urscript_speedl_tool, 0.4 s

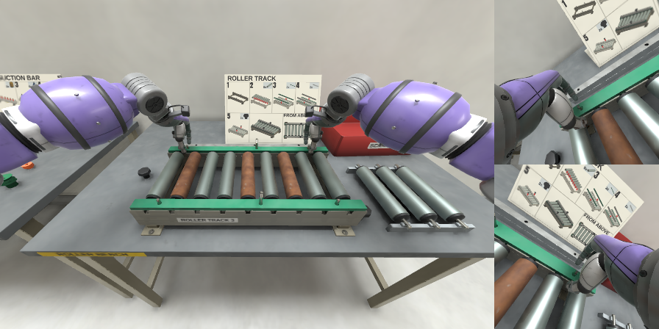R 211 304 482, 0 100 0, 0 0 100, 26, tips 15 18 125, 15 76 125, 6 43 74, -10 40 66. L -209 303 483, 0 100 0, 0 0 -100, 26, tips 15 -18 124, 15 -75 126, 7 -43 74, -10 -40 66. Base. Head 0 39. Camera 1209, 0 63 78, 100 0 0

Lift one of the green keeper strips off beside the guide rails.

speedl(in_tool([0.000, 0.000, 0.020, 0.00, 0.00, 0.00]), a=5) # right
rq_move(186) # right
set_thumb([0.000, 0.000, 0.000]) # right
set_index([0.000, 0.000, 0.000]) # right
set_middle([0.000, 0.000, 0.000]) # right
set_ring([0.000, 0.000, 0.000]) # right
speedl(in_tool([0.000, 0.000, 0.021, 0.00, 0.00, 0.00]), a=5) # left
rq_move(185) # left
set_thumb([0.000, 0.000, 0.000]) # left
set_index([0.000, 0.000, 0.000]) # left
set_middle([0.000, 0.000, 0.000]) # left
set_ring([0.000, 0.000, 0.000]) # left
set_base([0.000, 0.000, 0.000])
set_head([0.00, 0.00])
